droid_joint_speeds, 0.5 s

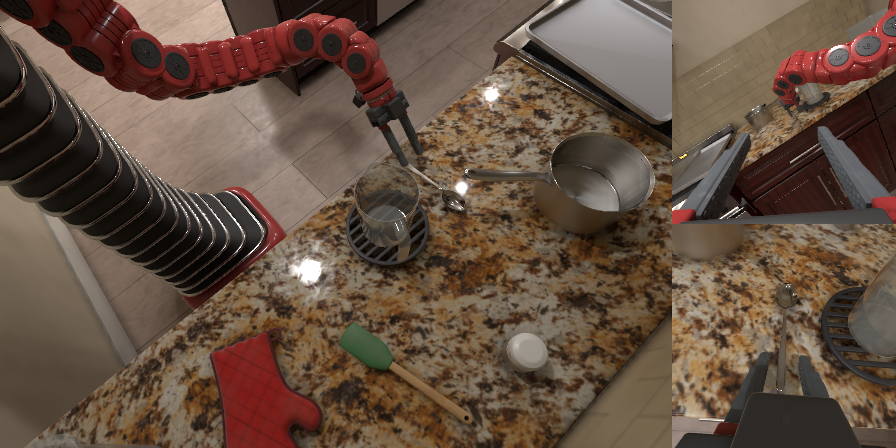R joints 55 10 -24 20 -73 -27 41, 499 -600 959, -1 -67 -74, -100 1 1, 34. L joints 39 18 -22 8 -118 35 -114, 591 -87 1125, -19 -98 -7, -89 21 -41, 80. Torso joints 783. Camera 101 -927 1680, 20 39 -90, 76 -65 -11

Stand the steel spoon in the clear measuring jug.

[0.13, 0.00, 0.00, -0.06, 0.00, 0.05, 0.13, 0.57, 0.00, 0.00, 0.00, 0.00, 0.00, 0.00, 0.00, 0.00, 0.001]
